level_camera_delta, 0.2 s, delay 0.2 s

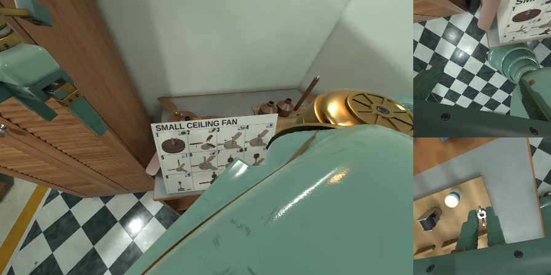R 610 507 323, 1 100 0, -3 0 -100, 13. L -248 188 173, 0 100 0, 96 0 -29, 110. Base. Head -46 54. Camera 1396, 0 81 58, 100 0 0

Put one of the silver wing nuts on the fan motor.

R458448527500474501487 L500500500 B500500500
